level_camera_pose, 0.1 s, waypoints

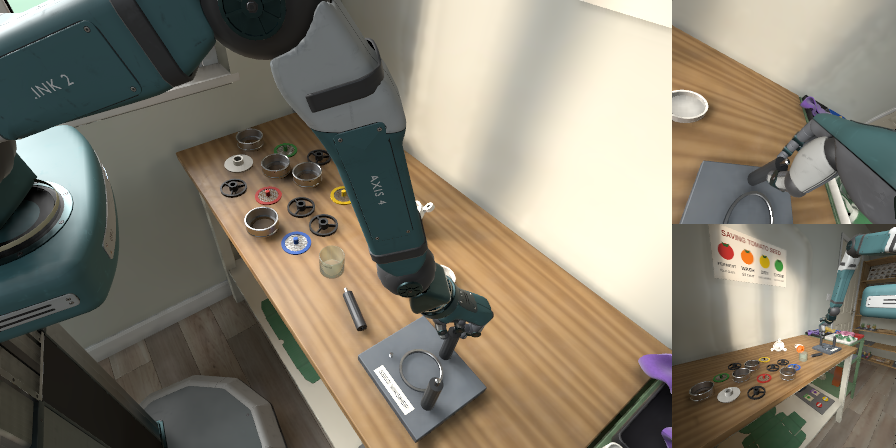R 205 616 332, 0 100 0, 100 0 2, 7, tips 15 31 124, 15 62 125, 6 44 64. Camera 718, 0 72 69, 100 0 0
R551654333500600500600500502007t500500500i500500500m500500500

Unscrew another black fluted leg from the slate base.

R551654333500600500600500502000t500507498i501491498m500501498
